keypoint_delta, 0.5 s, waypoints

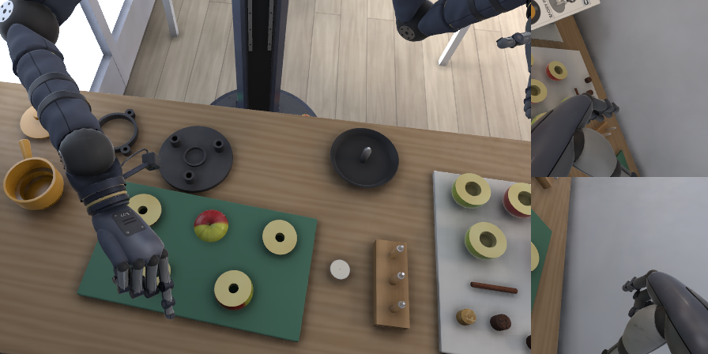R -168 631 116, -9 72 -68, 80 -36 -48, 72, tips 15 -12 123, 15 106 124, 6 44 75, -10 40 66, -21 39 60. L 406 476 414, -79 1 -62, -57 -39 72, 96, tips 15 12 123, 21 -106 124, 4 -106 125, -13 -107 122, -28 -104 102. Camera 797, 2 90 44, 100 -3 0

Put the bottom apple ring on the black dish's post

R460533481591548636534565583t500500500i500500500m500499501r500500500l500500501 L500500500
